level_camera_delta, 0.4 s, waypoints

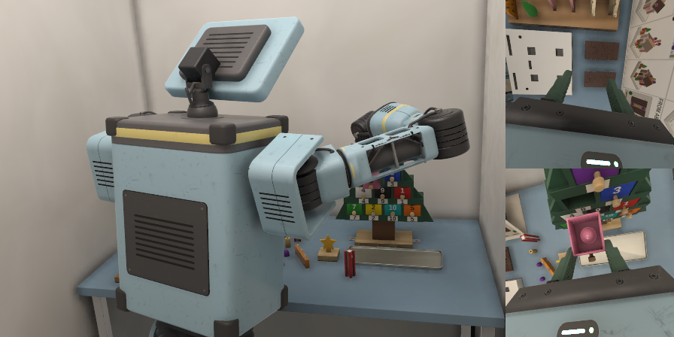R 309 522 1538, 12 88 45, 97 0 -25, 49. L -143 573 1633, -28 95 13, 44 1 90, 62. Base. Camera 765, -2 28 96, 100 8 0

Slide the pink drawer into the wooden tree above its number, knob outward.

R505500519500500500495 L500500500 B500500500
